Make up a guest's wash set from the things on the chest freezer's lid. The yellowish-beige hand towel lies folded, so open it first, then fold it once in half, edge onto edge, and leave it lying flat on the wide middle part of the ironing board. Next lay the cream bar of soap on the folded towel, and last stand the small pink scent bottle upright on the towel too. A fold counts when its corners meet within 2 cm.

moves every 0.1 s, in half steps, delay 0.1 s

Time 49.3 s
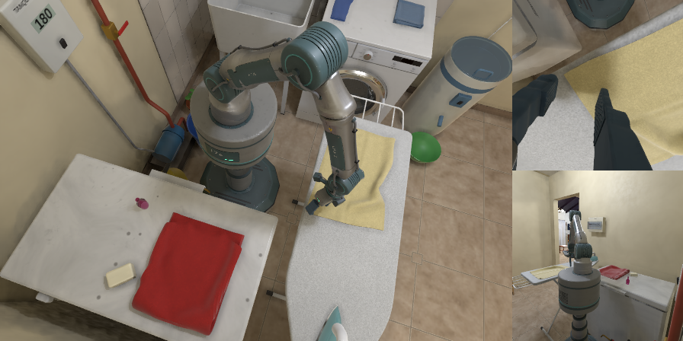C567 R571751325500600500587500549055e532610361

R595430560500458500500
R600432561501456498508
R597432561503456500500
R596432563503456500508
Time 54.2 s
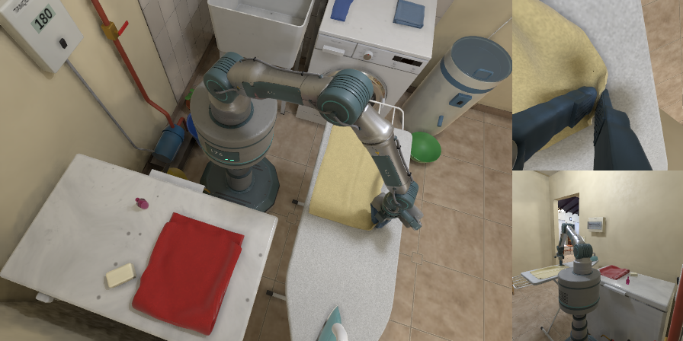C567 R624765307511598484554481418004e557640358

hold
hold
hold
hold
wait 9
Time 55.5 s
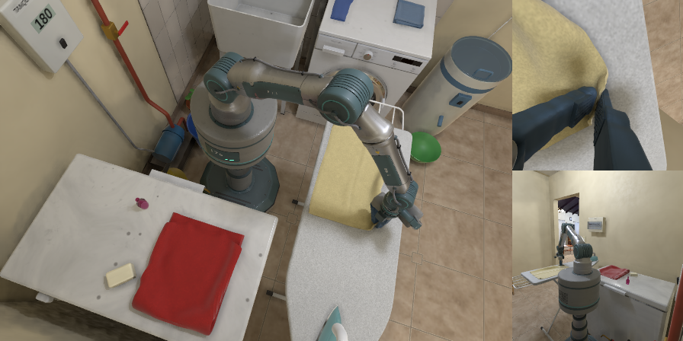C567 R624765307510598484554481418004e557640358

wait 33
R495492506506502505500
R495472506517502511500
R496446505523500513500
R493432510522500511500
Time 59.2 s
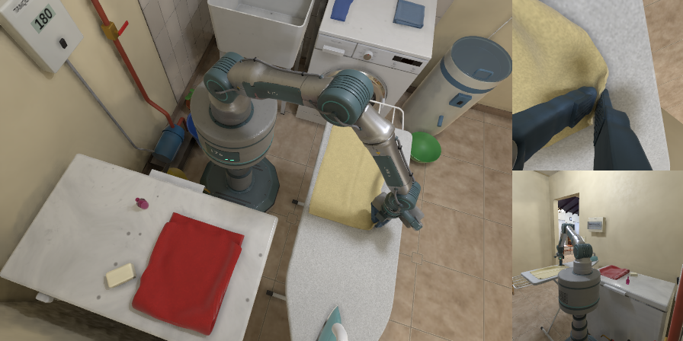C567 R623764308508599487554484417004e557640358

R484426515516500509500
R476422522
R471416525
R468416529
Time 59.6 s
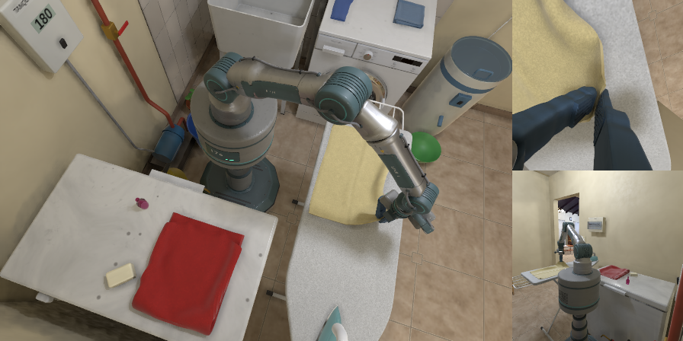C567 R621749310501600499555499416004e554635358

R475434523
R486466515
R496490505
hold
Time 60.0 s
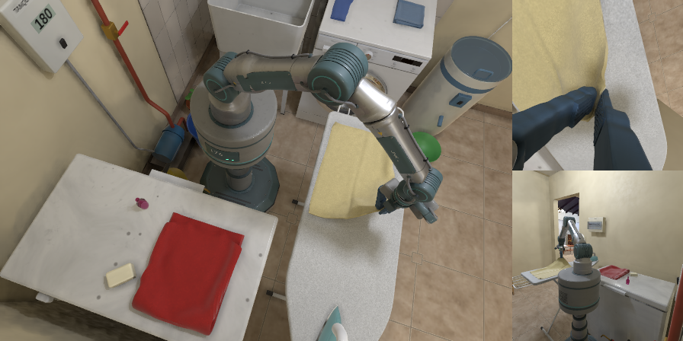C567 R616737314501600499554499416004e549624362

hold
hold
hold
hold
